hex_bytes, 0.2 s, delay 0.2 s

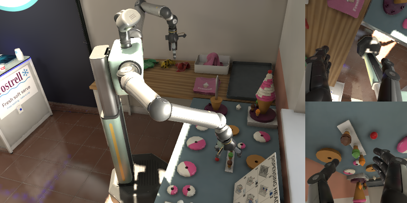R 320 1026 997, 27 90 34, -77 0 64, 86, tips 0 -53 145, 23 51 147, 0 51 147, -23 50 147. L 83 743 1749, 0 100 0, 0 0 -100, 126, tips 0 76 145, 23 -74 147, 0 -74 147, -23 -74 147. Base. Camera 1902, -5 55 83, 100 10 0

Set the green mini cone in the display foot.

80C8018978008008008A08008248018007A68008007A58008007A58008047FD802800800800000800800800800800800800800800800800800800800800
